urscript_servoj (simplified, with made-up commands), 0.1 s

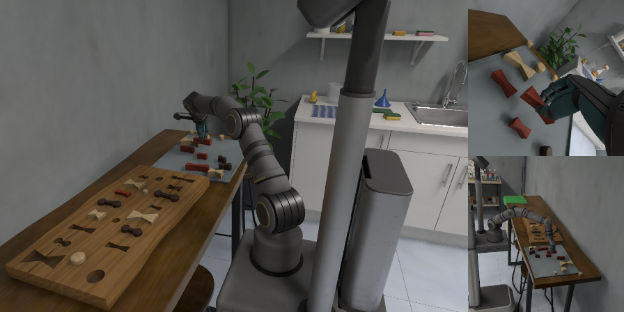R joints 48 42 10 57 -39 59 61, 453 -452 80, 0 0 -100, 2 -100 0, 5, tips 13 30 104, 20 49 105, 6 48 105. Torso joints 590. Base. Camera -10 666 580, 25 -87 -43, -96 -28 1
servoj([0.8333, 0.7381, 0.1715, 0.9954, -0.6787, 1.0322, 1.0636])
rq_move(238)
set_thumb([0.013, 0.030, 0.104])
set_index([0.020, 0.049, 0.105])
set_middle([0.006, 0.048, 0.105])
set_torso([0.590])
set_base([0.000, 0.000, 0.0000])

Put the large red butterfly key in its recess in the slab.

servoj([0.7277, 0.5789, 0.1689, 1.2127, -0.7047, 1.0376, 1.2148])
rq_move(255)
set_thumb([0.014, 0.044, 0.099])
set_index([0.019, 0.043, 0.103])
set_middle([0.005, 0.040, 0.102])
set_base([0.000, 0.000, -0.0002])
